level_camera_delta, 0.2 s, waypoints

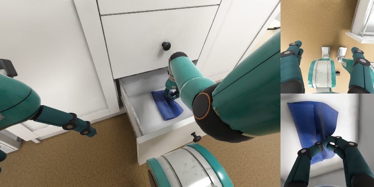R 175 465 428, 12 98 13, 97 -15 21, 0, tips 0 -8 145, 12 8 145, -12 5 144. L -166 210 77, 0 100 0, 93 0 37, 126, tips 0 75 145, 12 -74 147, -12 -74 147. Camera 626, 0 72 70, 100 0 0

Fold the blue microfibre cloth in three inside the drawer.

R474501492504502488500t500504498i500495498m500498499 L500500500
